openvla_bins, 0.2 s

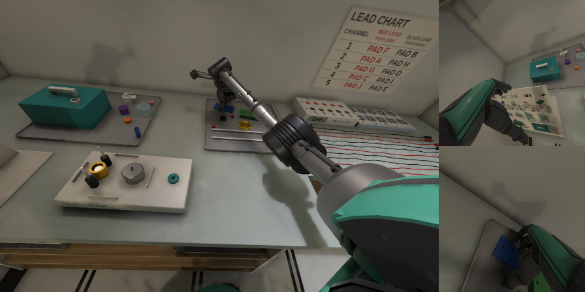R 19 -177 747, 3 74 67, 24 -66 71, 38, tips 15 11 113, 15 83 114, 6 44 74, -10 40 66, -22 39 59. L -498 -150 128, -11 72 69, 50 64 -58, 96, tips 15 12 123, 21 -106 124, 4 -106 125, -13 -107 122, -28 -104 102. Base. Head -31 33. Camera 1217, 11 -71 -69

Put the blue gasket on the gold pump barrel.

128 130 129 128 128 128 89 129 132 123 129 125 124 128 128 128 128 128 128 128 128 128 128 128 128 128 128 128 255 128 128 128 128 128 128 128 128 128 128 128 128 128 128 128 128 128 128 128 128
